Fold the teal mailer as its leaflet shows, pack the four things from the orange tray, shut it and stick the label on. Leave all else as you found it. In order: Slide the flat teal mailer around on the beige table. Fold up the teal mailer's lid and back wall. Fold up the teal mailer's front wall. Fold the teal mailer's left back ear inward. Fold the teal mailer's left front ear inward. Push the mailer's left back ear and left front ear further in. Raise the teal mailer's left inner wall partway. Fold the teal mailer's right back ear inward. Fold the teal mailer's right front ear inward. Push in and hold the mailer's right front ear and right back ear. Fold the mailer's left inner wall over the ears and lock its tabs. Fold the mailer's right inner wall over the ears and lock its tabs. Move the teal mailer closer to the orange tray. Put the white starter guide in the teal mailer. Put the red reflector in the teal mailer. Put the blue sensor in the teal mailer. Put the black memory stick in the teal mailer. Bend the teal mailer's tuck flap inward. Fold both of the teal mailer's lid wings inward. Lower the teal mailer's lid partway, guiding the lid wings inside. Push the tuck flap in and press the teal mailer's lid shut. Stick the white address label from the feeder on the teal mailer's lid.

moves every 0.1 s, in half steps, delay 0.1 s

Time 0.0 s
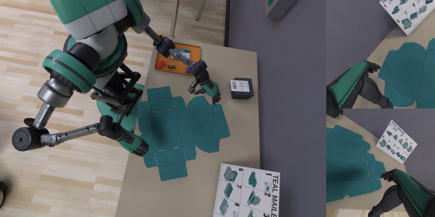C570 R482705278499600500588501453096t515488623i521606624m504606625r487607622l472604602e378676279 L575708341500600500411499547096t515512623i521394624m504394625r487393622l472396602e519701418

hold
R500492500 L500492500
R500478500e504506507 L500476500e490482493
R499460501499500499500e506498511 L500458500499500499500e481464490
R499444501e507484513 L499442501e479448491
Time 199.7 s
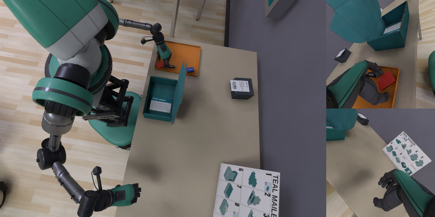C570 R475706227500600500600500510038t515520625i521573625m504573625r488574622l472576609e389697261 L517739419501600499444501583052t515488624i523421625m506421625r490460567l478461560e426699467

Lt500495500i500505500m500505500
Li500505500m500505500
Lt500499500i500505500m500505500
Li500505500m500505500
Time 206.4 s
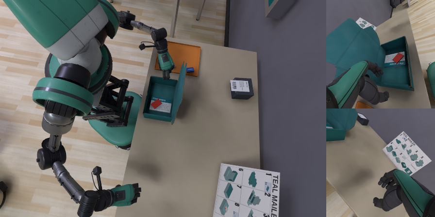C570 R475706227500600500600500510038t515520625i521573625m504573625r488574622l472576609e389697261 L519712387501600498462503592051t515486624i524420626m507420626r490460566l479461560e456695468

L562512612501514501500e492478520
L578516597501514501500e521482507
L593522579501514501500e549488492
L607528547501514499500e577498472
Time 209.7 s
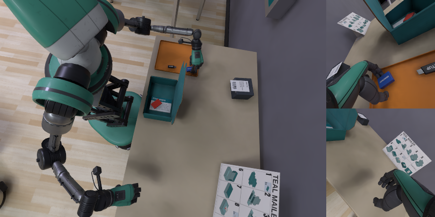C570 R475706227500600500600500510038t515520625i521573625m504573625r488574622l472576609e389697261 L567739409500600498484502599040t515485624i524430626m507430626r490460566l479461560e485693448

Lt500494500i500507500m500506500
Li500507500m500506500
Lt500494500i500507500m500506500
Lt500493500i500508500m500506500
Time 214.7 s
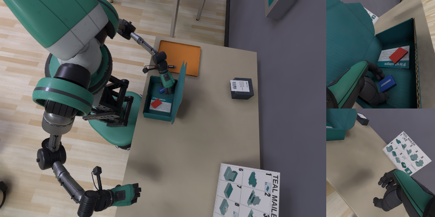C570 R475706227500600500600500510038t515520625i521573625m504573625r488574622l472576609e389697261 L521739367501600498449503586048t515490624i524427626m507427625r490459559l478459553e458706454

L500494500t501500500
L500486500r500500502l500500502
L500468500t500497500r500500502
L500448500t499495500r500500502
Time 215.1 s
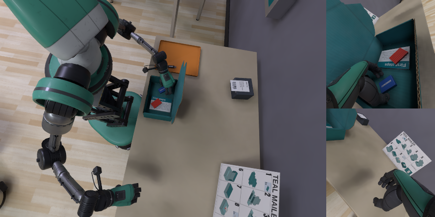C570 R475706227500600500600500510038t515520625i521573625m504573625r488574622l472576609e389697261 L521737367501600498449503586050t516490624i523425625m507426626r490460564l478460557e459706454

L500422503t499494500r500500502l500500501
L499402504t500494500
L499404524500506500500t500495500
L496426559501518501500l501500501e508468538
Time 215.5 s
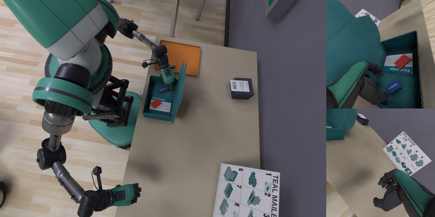C570 R475706227500600500600500510038t515520625i521573625m504573625r488574622l472576609e389697261 L521721368502600497449503586044t515484624i523425625m507426626r490460566l478460559e465703455

L496456593501528501500l501501501e479458563
L499480613499532501500e462454571
L512496617499532501500e460456564
L529506614500530500500e474464544
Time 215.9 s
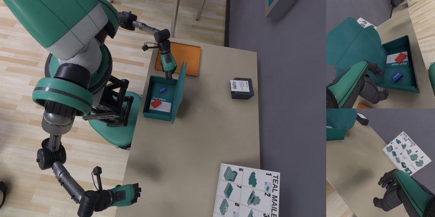C570 R475706228500600500600500510038t515520625i521573625m504573625r488574622l472576609e389697261 L521712386501600497466504594042t515482624i523425625m507426626r490460566l479461560e459695468

L546510608500528500500
L556516604501526501500
L553530587501530501500
L539552560500538500500
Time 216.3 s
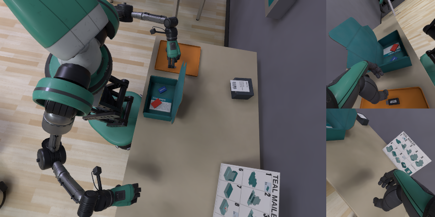C570 R475706227500600500600500510038t515520625i521573625m504573625r488574622l472576609e389697261 L530715407501600496484504599042t515482624i523425625m507426626r490460566l479461560e459690471

L523568531500538500500
L509566511500526500500
L501548501
L500524500
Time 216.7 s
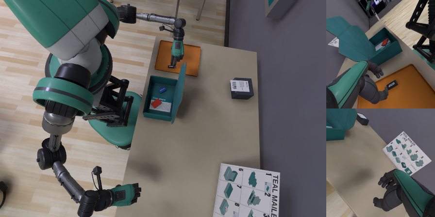C570 R476706227500600500600500510038t515520625i521573625m504573625r488574622l472576609e389697261 L534727413499600496506504600042t515482624i523425625m507426626r490460566l479461560e462692468

L500506500500500500500
hold
hold
L494518503
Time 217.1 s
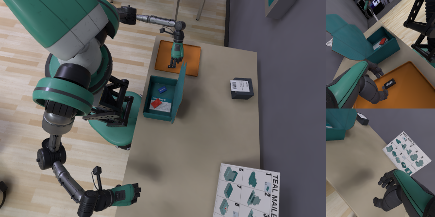C570 R475706227500600500600500510038t515520625i521573625m504573625r488574622l472576609e389697261 L534729413499600496507504600042t515482624i523425625m507425626r490460566l479461560e462692468

L490538504501498499500
L490548504
L494540503
L497530500
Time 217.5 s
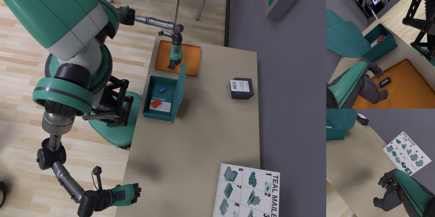C570 R475706228500600500600500510038t515520625i521573625m504573625r488574622l472576609e389697261 L532737414500600496506504600042t515482624i523425625m507426626r490460566l479461560e460694468

L500522500
hold
hold
Lt499500501
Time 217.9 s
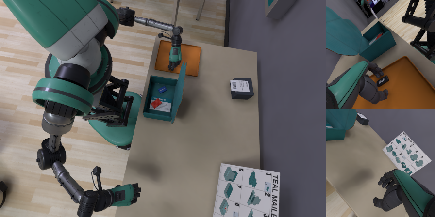C570 R475706227500600500600500510038t515520625i521573625m504573625r488574622l472576609e389697261 L532739414500600497506503600041t516481624i523425625m507426626r490460566l479461560e459695467

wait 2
Lt499496500i500505500m499506500
L500506500t499495500
Li500505500m500506500
Lt500495500i500505500m500506500
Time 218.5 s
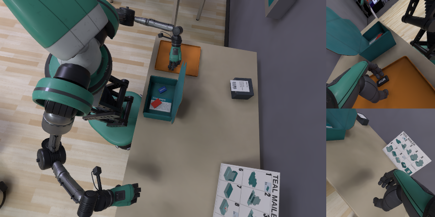C570 R475706227500600500600500510038t515520625i521573625m504573625r488574622l472576609e389697261 L532739414500600497506503600035t516480625i523429625m506431626r490460566l479461560e460694468

Lt499494500i500505500m500506500
L499506499t499494500i500505500m500506500
Lt499493500i500505500m500506500
Lt500492499i500505500m500506500
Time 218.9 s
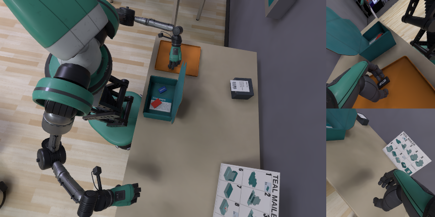C570 R475706227500600500600500510038t515520625i521573625m504573625r488574622l472576609e389697261 L532739414500600497506503600026t515478625i523435625m506438626r490460566l479461560e459694468

Lt500491499i500505500m500506500
Lt500491499i500505500m500506499
Li500505500m500506500
Lt500498500i500505500m500501500
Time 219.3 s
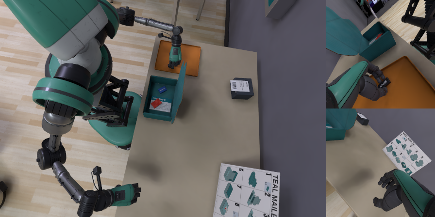C570 R475706227500600500600500510038t515520625i521573625m504573625r488574622l472576609e389697261 L532739414500600497506503600017t515474625i523440626m506444626r490460566l479461560e459694468

Lt500494498i500502499m500502498
L500506500t501486497i499504498m500505497r500499498l500499498
Lt502480494i499506497m499508496r500500497l500500497
L500502500t502479494i499507497m499508496l501500497
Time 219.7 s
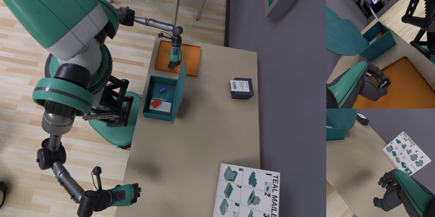C570 R475706227500600500600500510038t515520625i521573625m504573625r488574622l472576609e389697261 L532739414500600497506503600015t515473625i524442625m507444625r490460565l479461559e459694468

L499492499i499508497m499509495r500500497l501500497
L499476499r500500497
L499458496r500500497l500500498
L498442490m499509496r500500497l500500498
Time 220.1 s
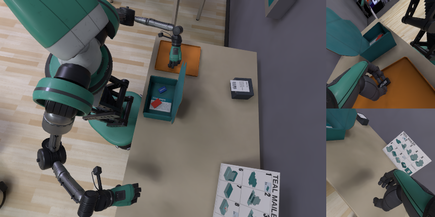C570 R475706227500600500600500510038t515520625i521573625m504573625r488574622l472576609e389697261 L532736414500600497506503600014t515472624i524442625m506444625r490460561l479461555e460693468

L495420479
L494404472500502500500r500499497l500499498
L488412475500506500500
L483436475499508501500
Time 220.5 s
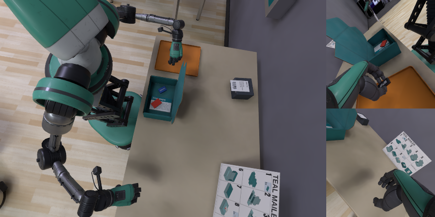C570 R475706227500600500600500510038t515520625i521573625m504573625r488574622l472576609e389697261 L531720409500600496507504600014t515472624i524442625m506444625r491460558l479460553e464690469

L468466447499506501500r499499499l500499499
L454484409499504501500
L452496382500504500500
L461498376500504500500r500499499l500499499
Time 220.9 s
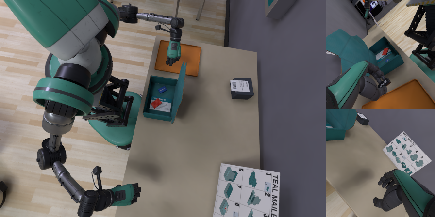C570 R475706228500600500600500510038t515520625i521573625m504573625r488574622l472576609e389697261 L524713397499600496511504599014t515472624i524442625m506444625r490459557l478459552e467693466

L475500373500504500500
L483502373
L490504371497504500500
L493506371
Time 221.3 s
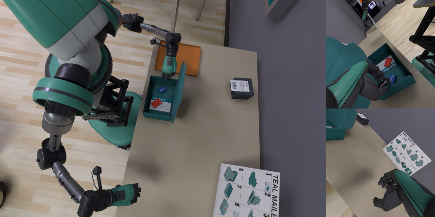C570 R475706228500600500600500510038t515520625i521573625m504573625r488574622l472576609e389697261 L519714371499600497513503599014t515472624i524442625m506444625r490458556l478458551e477698451

L495506370499502499500e543522400
L495510373499502499500
L494536391499502499500
L496564418499502499500
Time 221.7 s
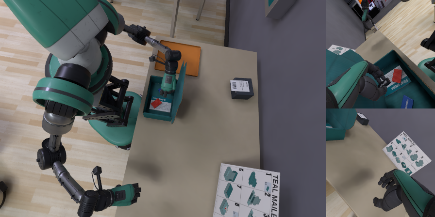C570 R475706227500600500600500510038t515520625i521573625m504573625r488574622l472576609e389697261 L518715345499600497515504599014t515472624i524442625m506444625r490458556l478458551e484702433

L498580456
L501578484
L501566501
L500548503
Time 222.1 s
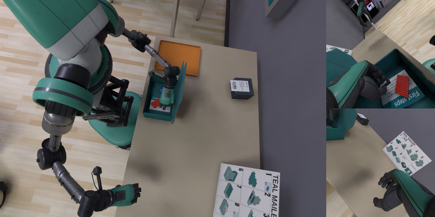C570 R475706227500600500600500510038t515520625i521573625m504573625r488574622l472576609e389697261 L518730337499600497516504599014t515472624i524442625m506444625r490458556l478458551e481705429

L501534501
L500524500
L500514500
hold
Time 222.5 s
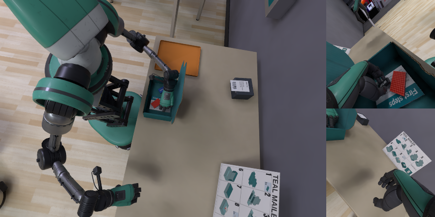C570 R475706227500600500600500510038t515520625i521573625m504573625r488574622l472576609e389697261 L518736337499600496516504599014t515472624i524442625m506444625r490458556l478458551e479706430

hold
L500500500
hold
hold
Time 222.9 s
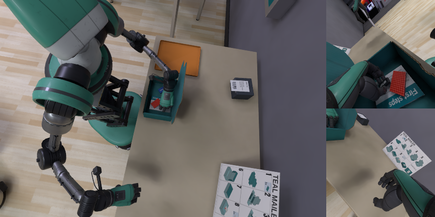C570 R475706227500600500600500510038t515520625i521573625m504573625r488574622l472576609e389697261 L518736337500600496516504599013t515471624i524442625m506444625r490458556l478458551e480706430

hold
L500500500t501482495i498509497r500499499
hold
Lt501486496m500511495
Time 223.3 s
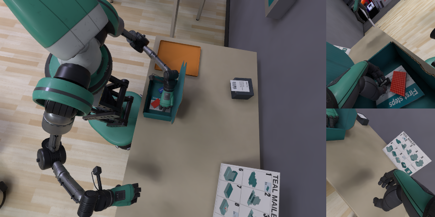C570 R475706228500600500600500510038t515520625i521573625m504573625r488574622l472576609e389697261 L518736337500600496516504599009t515468624i524444625m506444626r490458556l478458551e480706430

hold
hold
Lt500493498i499503499m500506497
Lt500499500i500499500m499500500
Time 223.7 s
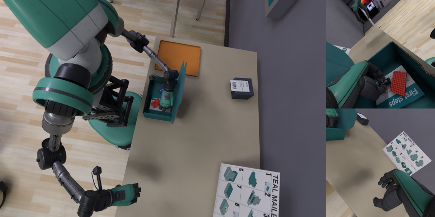C570 R475706227500600500600500510038t515520625i521573625m504573625r488574622l472576609e389697261 L518736337500600496516504599009t516469624i523445625m506444626r490457556l478458551e480706430

Lt500501500m499499500
Lt500501500i500497500m499498500
Lt500502500i500497500m500497500
Lt500503500i500496500m500496500
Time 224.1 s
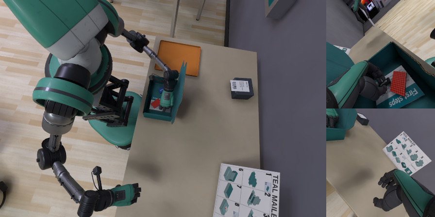C570 R475706227500600500600500510038t515520625i521573625m504573625r488574622l472576609e389697261 L518736337500600496516504599012t516470624i523443624m505443626r490457556l478458551e480706430

Lt500508500i500491501m500487500r500501504l500501503
Lt499508500
Lt499504500i500493500m501492499r500502507l501502506
Lt500499500i500497500r500501504l500501503
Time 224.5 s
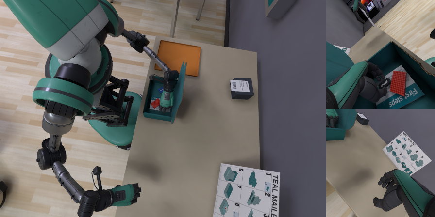C570 R475706227500600500600500510038t515520625i521573625m504573625r488574622l472576609e389697261 L518736337499600496516504599030t515478624i523434625m506432626r490458559l478459553e480706430

L500496500t500497500m501501500l500500503
L500494503m500501500r500500502l500500502
L499480504
L496460504r500500502
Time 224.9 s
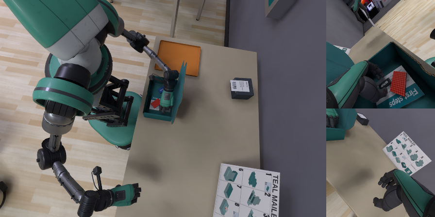C570 R475706227500600500600500510038t515520625i521573625m504573625r488574622l472576609e389697261 L518735337499600496516504599029t515476624i523432625m506432625r490459563l478460557e480706430

L492432506r500500502l500500501
L487408507
L488404527500492500500
L490420560501478501500l501501501
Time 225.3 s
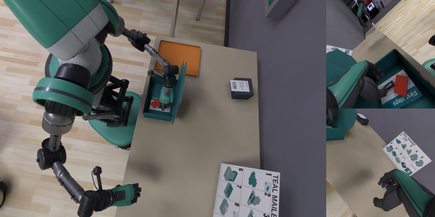C570 R475706227500600500600500510038t515520625i521573625m504573625r488574622l472576609e389697261 L516721339500600496516504599028t515475624i523432625m506432625r490459565l478460559e483703431

L492446592501464501500
L494466610501458501500
L495480617503454503500
L498484620503452503500e431484598
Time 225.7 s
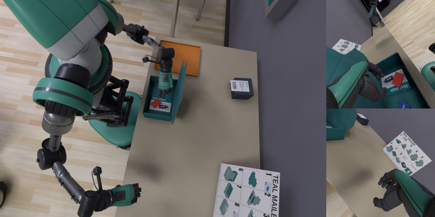C570 R475706228500600500600500510038t515520625i521573625m504573625r488574622l472576609e389697261 L515710357501600496491504600028t515475624i523432625m506432625r490459566l479461559e475701449

L500484619503452506500e425476592
L501484620503454508500e427468585
L505484619503454514500e432462573
L511486619505454518500e439466558
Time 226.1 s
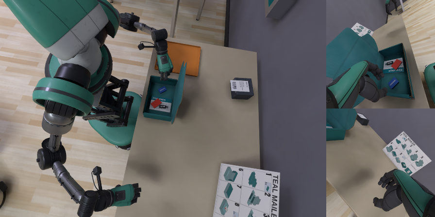C570 R475706227500600500600500510038t515520625i521573625m504573625r488574622l472576609e389697261 L515706384496600497456501590028t515475624i523432625m506432625r490459566l479461559e460695466

L518484614505450518500e446472542
L523486608506446517500e452482529
L525486604507442513500e458490518
L526486603507440510500
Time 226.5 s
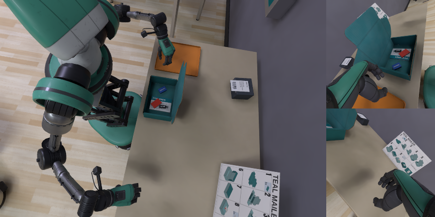C570 R475706227500600500600500510038t515520625i521573625m504573625r488574622l472576609e389697261 L518703406487599496427493568028t515475624i523432625m506432625r490459566l479461559e450692473

L525486601507440504500
L523488597509440503500
L519488585508446500500
L515490565508458500500
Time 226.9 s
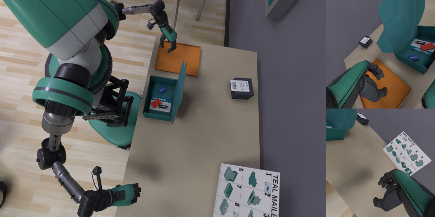C570 R475706228500600500600500510038t515520625i521573625m504573625r488574622l472576609e389697261 L522700424487599495406489534028t515475624i523432625m506432625r490459566l479461559e443692473

L509494542507472498500
L506498523
hold
hold
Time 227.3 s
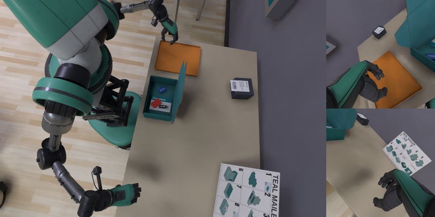C570 R475706227500600500600500510038t515520625i521573625m504573625r488574622l472576609e389697261 L523699430488599496403489522028t515475624i523432625m506432625r490459566l479461559e442692474

hold
hold
hold
L499500499
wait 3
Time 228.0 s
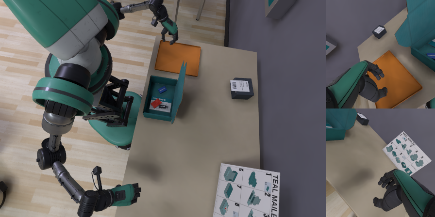C570 R475706227500600500600500510038t515520625i521573625m504573625r488574622l472576609e389697261 L523699430488599496403489522028t515475624i523432625m506432625r490459566l479461559e442692474

B496500500
B486501500
B471502500
B457503501
L489496503 B446503501
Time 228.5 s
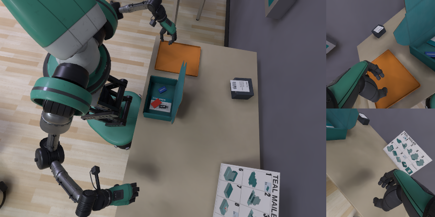C570 R469707229500600500600500510038t515520625i521573625m504573625r488574622l472576609e380697264 L517700431487599496403488522028t515475624i523432625m506432625r490459566l479461559e433692476

B439504501
B437504501
B441503501
B448503501
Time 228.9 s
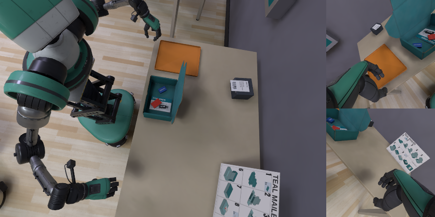C570 R445706235500600500599500510038t515520625i521573625m504573625r488574622l472576609e356697269 L492700438488599496403489521028t515475624i523432625m506432625r490459566l479461559e409692482

B459503500
B474502500
hold
hold
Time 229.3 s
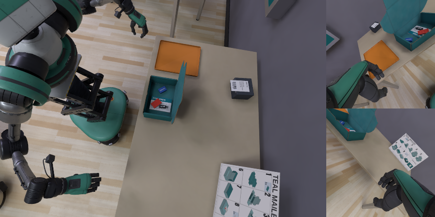C570 R430706239501600500599499510038t515520625i521573625m504573625r488574622l472576609e345697272 L477699441489599496403490521028t515475624i523432625m506432625r490459566l479461559e397692484

hold
hold
hold
hold
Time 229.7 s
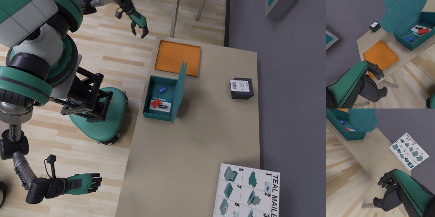C570 R432706238500600500599500510038t515520625i521573625m504573625r488574622l472576609e345697272 L479700441488599496403489521028t515475624i523432625m506432625r490459566l479461559e397692484

hold
hold
hold
Rt500495501i501506502m500503501r500498499
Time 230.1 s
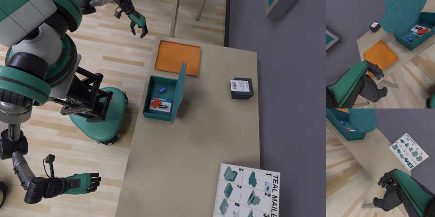C570 R432706238500600500599500510038t515520625i521573625m504573625r488574622l472576609e345697272 L479700441488599496403489521028t515475624i523432625m506432625r490459566l479461559e397692484

Rt500484501i502517502m501513501r500483491l502492498
Rt500474500i503527500m501524501r501471474l506471486
Rt500473497i502525497m502528499r502469457l507465468
Ri501516497m502521498r502483456l504474456
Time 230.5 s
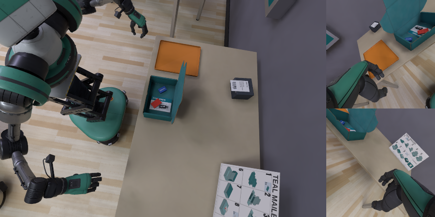C570 R431706238500600500599500510077t515501626i523595627m505590627r489550604l477556602e345697272 L478700441488599496403489521028t515475624i523432625m506432625r490459566l479461559e397692484

Rl501491465
Rl501499484
Rt500498500r500501496
Rl500500498
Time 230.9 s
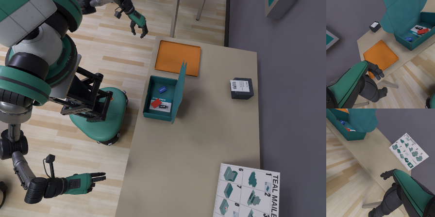C570 R431706238500600500599500510096t515488623i523606624m507606625r490540568l479539562e345697272 L478700441488599496403489521028t515475624i523432625m506432625r490459566l479461559e397692484

R503496503t500510502i500497501m500496501
R520484522500502500500t500516501i500492501m500491500
R540468544500504497500t500512501i500489501m500487500l500500499
R559454565500504497500t501509500i500488500m500488500
